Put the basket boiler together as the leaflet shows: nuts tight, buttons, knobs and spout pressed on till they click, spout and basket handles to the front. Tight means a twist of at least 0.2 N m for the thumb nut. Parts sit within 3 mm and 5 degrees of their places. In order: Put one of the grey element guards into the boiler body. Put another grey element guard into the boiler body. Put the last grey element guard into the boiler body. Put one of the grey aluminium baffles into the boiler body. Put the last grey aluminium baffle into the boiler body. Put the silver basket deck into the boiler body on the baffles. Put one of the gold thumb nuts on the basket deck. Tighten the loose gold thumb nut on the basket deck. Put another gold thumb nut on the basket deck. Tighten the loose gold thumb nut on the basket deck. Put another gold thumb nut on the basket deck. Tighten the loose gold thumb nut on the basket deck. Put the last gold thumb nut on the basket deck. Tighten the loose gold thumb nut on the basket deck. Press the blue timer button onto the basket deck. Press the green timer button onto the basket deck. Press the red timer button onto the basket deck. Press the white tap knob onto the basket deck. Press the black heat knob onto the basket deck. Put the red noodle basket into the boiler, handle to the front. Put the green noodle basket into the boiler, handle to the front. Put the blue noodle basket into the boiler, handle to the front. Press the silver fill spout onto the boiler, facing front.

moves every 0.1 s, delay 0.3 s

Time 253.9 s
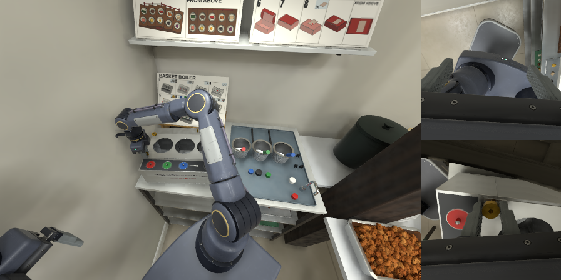C548 R419657361500600500491500600024e494575350 L424601247500600500537500593110e436544169 E453548

R501499499500556500500
R501499499500557500500
R501499499500558500515e494493493
R501499499500557500508
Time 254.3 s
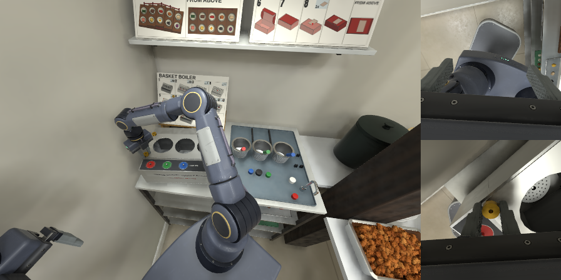C548 R419656360500600500559500581024e492571346 L424601247500600500537500593110e436544169 E453548

R501499499500550500500
R500499499500512500500
R500499500500469500500
R501499500500447500500e506510511
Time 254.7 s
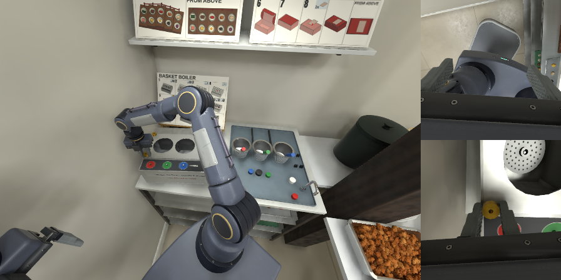C548 R419657360500600500600500501026e489567343 L424601247500600500537500593110e436544169 E453548

R502499500500442500500
R501499500500442500500
R501499500500443500500
R501500500500444500500e505511510
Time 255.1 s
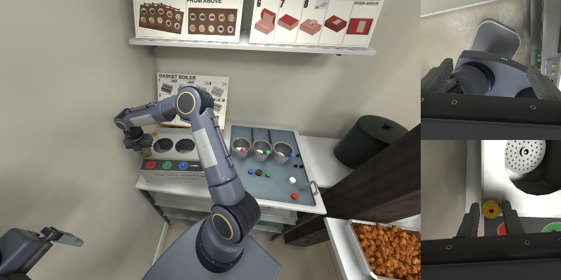C548 R419657360500600500598500522032e490568344 L424601247500600500537500593110e436544169 E453548

R501500499500443500500
R501500499500444500500
R501499499500443500500
R501498499500442500500e504512508
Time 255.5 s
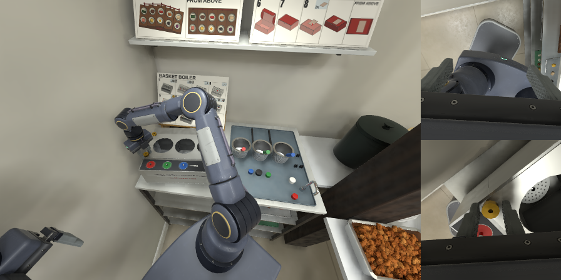C548 R419656361500600500548500588032e492572348 L424601247500600500537500593110e436544169 E453548

R500499499500443500500
R500500499500442500500
R500499499500444500500e503511507
R501499499500443500500
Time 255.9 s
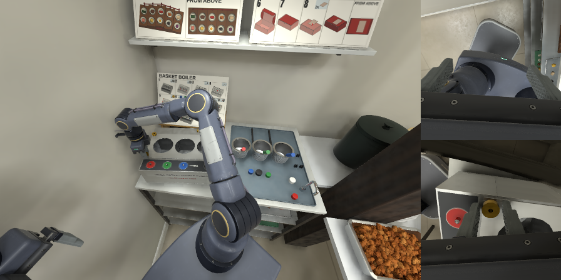C548 R419656361500600500468500595032e494576351 L424601247500600500537500593110e436544169 E453548

R501500500500444500481
R501499499500443500500
R501499499500451501500e503510506
R501500499500489500500
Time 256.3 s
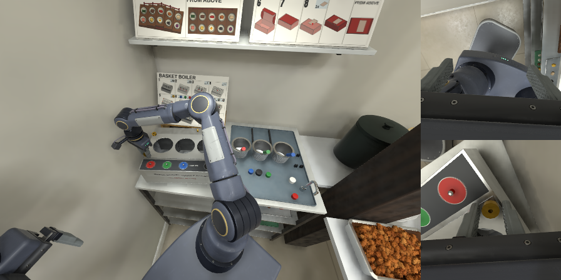C548 R419656360500600500413500549032e495580354 L424601247500600500537500593110e436544169 E453548

R501500499500531500500
R501500499501553500500e498491495
R501500499501558500500
R501500500500558500500
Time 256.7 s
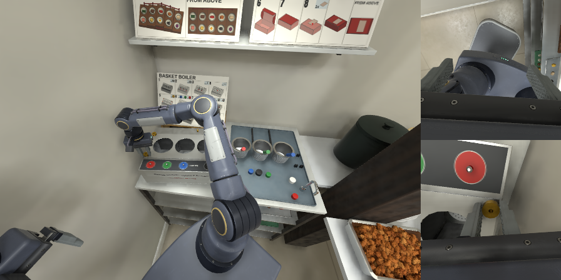C548 R419656361500600500402500479025e496583356 L424601247500600500537500593110e436544169 E453548

R501500500500556500500
R501500500500557500500e497493495
R501500500500557500500
R501501500500557500500
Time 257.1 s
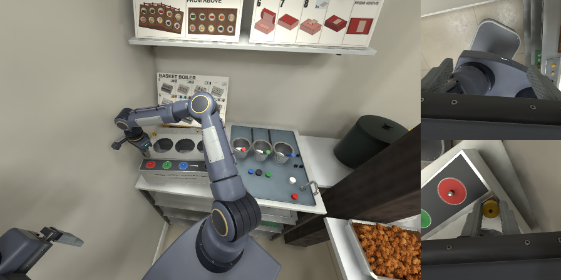C548 R419656360500600500420500560025e495579353 L424601247500600500537500593110e436544169 E453548

R501501500500557500500
R501501500500556500500e495493494
R501501500500558500500
R501501500500557500500
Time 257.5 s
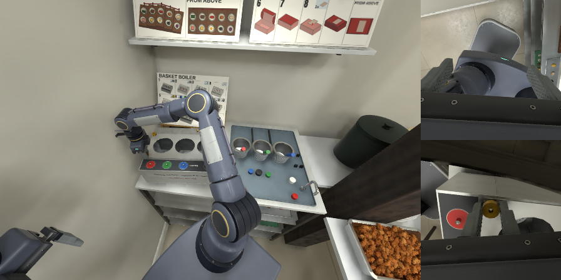C548 R419656361500600500491500600025e493575350 L424601247500600500537500593110e436543170 E453548

R501501499500557500500
R501501499500558500500e494493492
R501501499500557500515
R501501499500556500508
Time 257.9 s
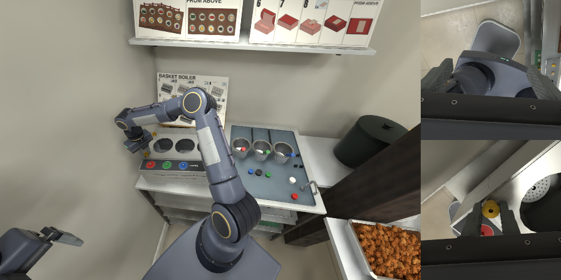C548 R419656361500600500559500581025e491571347 L424601247500600500537500593110e436543170 E453548

R501501499500549500500
R501501499500512500500e498500500
R501499500500469500500
R501499500500447500500
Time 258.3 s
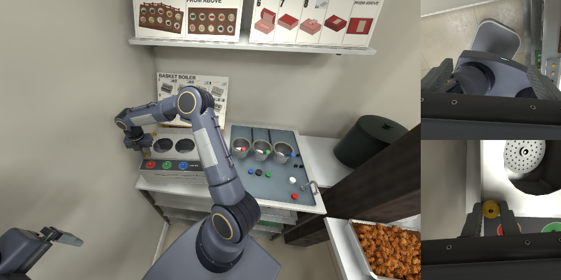C548 R419656361500600500599500511025e489567343 L424601247500600500537500593110e436543170 E453548

R501499499500442500500
R500500499500442500500e506511510
R500500499500443500500
R500499500500444500500
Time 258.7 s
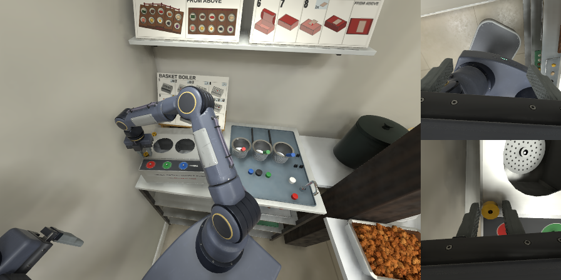C548 R419657361500600500598500522033e490568344 L424601247500600500537500593110e436543169 E453548

R501498499500444500500e505510509
R501499499500443500500
R501500499500442500500
R500500499500442500500
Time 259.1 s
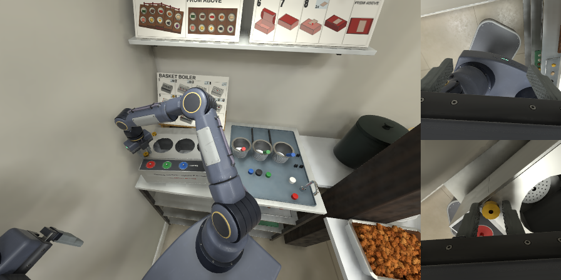C548 R419657361500600500549500587033e492572348 L424601247500600500537500593110e436544169 E453548

R500500499500442500500e504512508
R500499499500444500500
R501499500500444500500
R502499499500444501500e504510507
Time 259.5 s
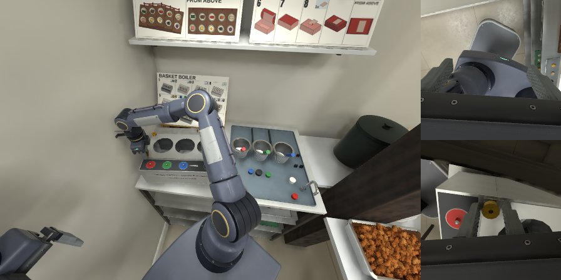C548 R419657360501600500467500594033e494576351 L424601247500600500537500593110e436544169 E453548

R502500499500444501481
R501500499500442500500
R500500499500446500500e501512506
R500500499500466500500
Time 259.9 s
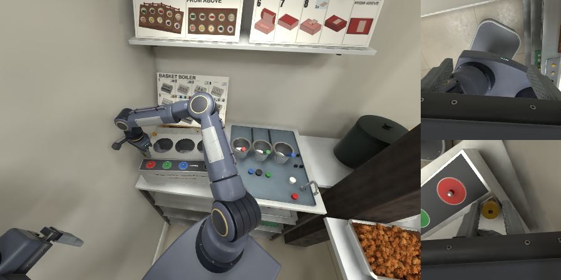C548 R419657360501600500413500549033e495580354 L424601247500600500537500593110e436544169 E453548

R500500499500487500500
hold
hold
hold
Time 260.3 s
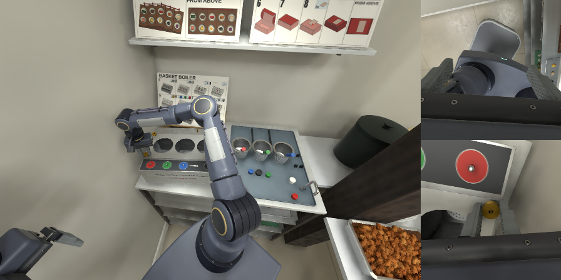C548 R419657360500600500404500471025e496584356 L424601247500600500537500593110e436544169 E453548

hold
R501500499500523500500
R501499499500547500500
R501499499500558500500e498491495
R500499499501557500500
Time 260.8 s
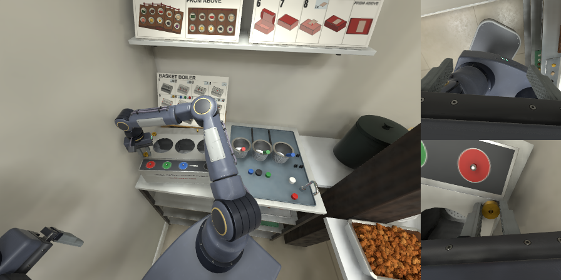C548 R419657360500600500404500472025e496585356 L424601247500600500537500593110e436543169 E453548

R500499499501556500500
R501499499500556500500e497491494
R501499499500558500500
R501499499500557500500
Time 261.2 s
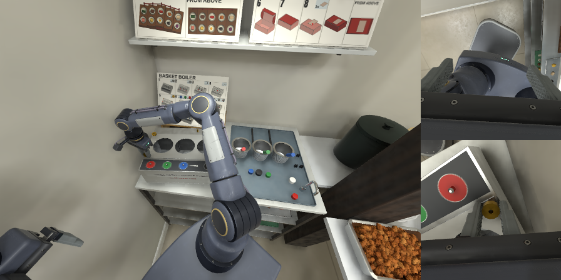C548 R419657360500600500414500551025e495581354 L424601247500600500537500593110e436544169 E453548

R501499499500557500500e497491494
R501499499500557500500
R501499499500557500500
R501499499500557500500
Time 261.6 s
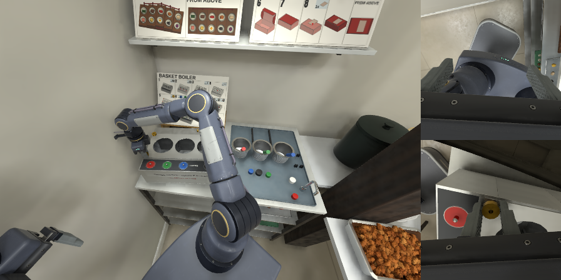C548 R419657360500600500480500598025e494576351 L424601247500600500537500593110e436544169 E453548

R501499499500557500500e496492493
R501499499500557500500
R502499499500557500500
R502499499500557500515
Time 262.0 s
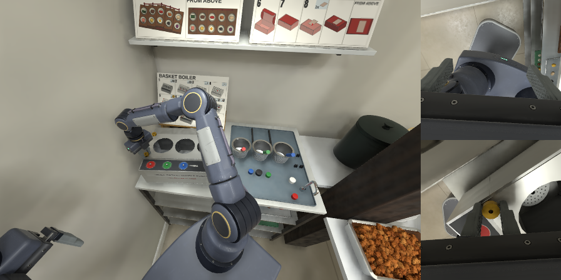C548 R419657360500600500559500581025e492572348 L424601247500600500537500593110e436544169 E453548

R501499499500556500508e494494492
R501499499500550500500
R501499499500510500500
R501499499500468500500
